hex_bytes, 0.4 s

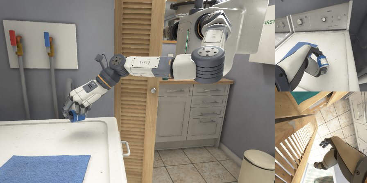R -8 203 1144, 53 38 -76, -19 92 33, 65, tips 15 7 125, 24 87 125, 6 87 125, -10 40 66, -21 39 60. L -198 233 540, -32 91 26, 71 5 70, 39, tips 15 -19 124, 24 -72 125, 7 -73 125, -10 -43 56, -22 -42 51. Camera 1256, 1 26 96, 100 -4 0

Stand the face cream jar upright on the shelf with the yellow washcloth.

6C58739D2A37922AD15008008008008008008008008008008008008008008008008FF99382475795E9BABEB800800800800800800800800800800800800800800800
